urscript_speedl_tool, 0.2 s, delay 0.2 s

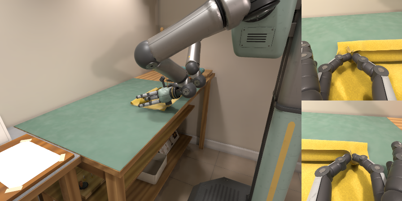R 76 351 1103, -81 33 49, 47 -14 87, 0, tips 0 -10 145, 23 85 142, 0 6 147, -23 83 142. L -21 352 935, -84 33 43, 49 14 86, 0, tips 0 10 145, 23 -89 140, 0 -8 146, -23 -84 142. Base. Camera 1207, 0 36 93, 100 1 0

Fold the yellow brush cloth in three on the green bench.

speedl(in_tool([-0.004, 0.013, -0.014, 0.02, 0.03, 0.02]), a=5) # right
rq_move(162) # right
set_thumb([0.000, 0.005, 0.001]) # right
set_index([0.000, 0.023, -0.017]) # right
set_middle([0.000, -0.005, -0.001]) # right
set_ring([0.000, 0.013, -0.011]) # right
speedl(in_tool([-0.002, -0.013, -0.016, 0.01, 0.01, 0.01]), a=5) # left
rq_move(167) # left
set_thumb([0.000, -0.010, 0.001]) # left
set_index([0.000, -0.005, -0.004]) # left
set_middle([0.000, 0.012, 0.000]) # left
set_ring([0.000, -0.006, 0.000]) # left
set_base([0.000, 0.000, 0.00])
